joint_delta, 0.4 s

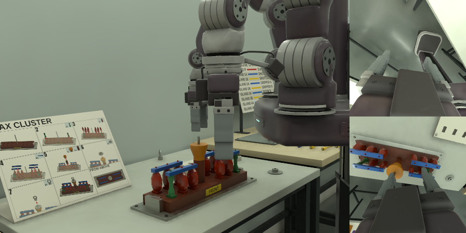R joints -1 0 37 120 1 22 14, 320 -181 1037, 0 1 -100, -24 -97 -1, 72. L joints 51 -4 33 115 1 37 -52, 239 410 1093, 1 -1 -100, 0 -100 1, 94. Torso joints 809. Base. Camera 238 1040 1222, 13 -98 -12, -99 -13 -3

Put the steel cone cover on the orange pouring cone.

R712519520499501464309500 L500500500500499499501500 B500500500
